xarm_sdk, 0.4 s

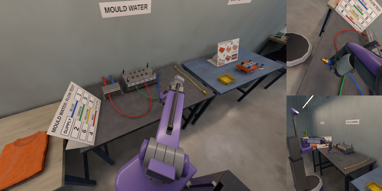R 350 -349 95, -12 -12 -99, 45 88 -16, 11, tips 14 34 122, 24 60 122, 6 60 122, -7 29 65, -17 30 61. Base. Camera 19 125 808, 53 -40 -75, -60 -80 0
arm.set_servo_cartesian([349.8, -348.9, 94.7, -170.8, -3.2, 152.3])
arm.set_gripper_position(99)
arm.move_thumb(13.6, 34.0, 121.9)
arm.move_index(24.3, 60.0, 122.4)
arm.move_middle(6.2, 59.8, 122.3)
arm.move_ring(-7.3, 29.0, 65.4)
arm.move_little(-17.0, 29.8, 61.0)
base.move(0.0, 0.0, 0.0)

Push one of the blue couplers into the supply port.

arm.set_servo_cartesian([349.3, -350.4, 94.5, -171.0, -3.1, 152.3])
arm.set_gripper_position(0)
arm.move_thumb(19.1, 61.3, 109.8)
arm.move_index(21.3, 46.9, 118.6)
arm.move_middle(5.4, 47.3, 116.5)
arm.move_ring(-8.1, 29.1, 62.6)
arm.move_little(-14.9, 30.5, 63.3)
base.move(-0.1, -0.3, 0.0)
